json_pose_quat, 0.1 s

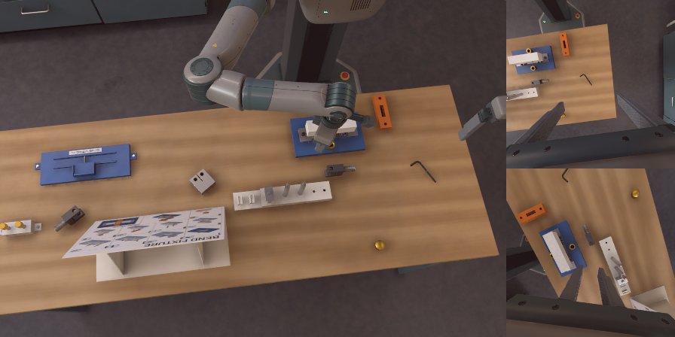R 567 -150 237, -1 0 -100, 85 -52 -1, 36. L 644 249 376, 0 0 -100, 0 100 0, 128. Base. Camera 1017 -410 1413, -32 4 -95, 12 99 0
{"right": {"position": [0.567, -0.150, 0.237], "rotation": [0.001, -0.873, -0.488, 0.005], "gripper": 0.036}, "left": {"position": [0.644, 0.249, 0.376], "rotation": [0.001, 0.000, -1.000, 0.000], "gripper": 0.128}, "base": [0.000, 0.000, 0.000]}

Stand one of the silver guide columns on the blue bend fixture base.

{"right": {"position": [0.627, -0.191, 0.229], "rotation": [-0.001, -0.900, -0.437, 0.001]}}
